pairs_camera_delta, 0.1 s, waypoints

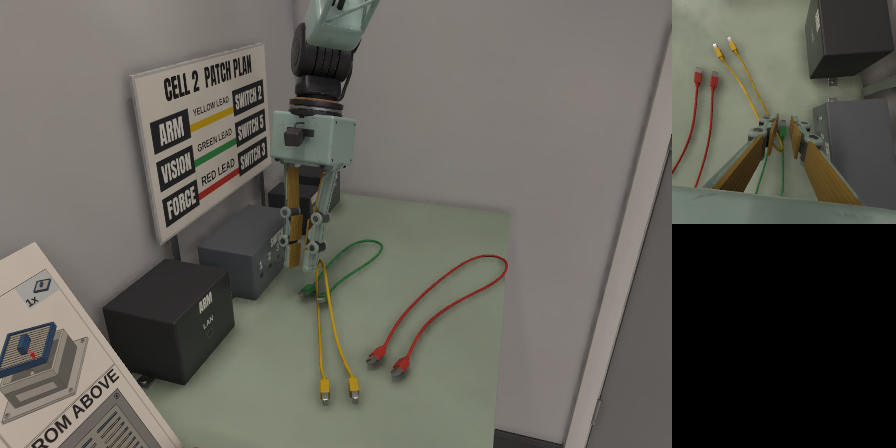R -60 55 901, -11 98 17, -86 -18 47, 24. Base. Camera 525, 0 -90 -43

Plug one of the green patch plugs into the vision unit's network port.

position x=-2 y=+33 z=+13 rotation rx=-5.1 ry=-0.9 rz=-0.9 grip=-3 | base forward=+0 left=+0 turn_left=+0.0
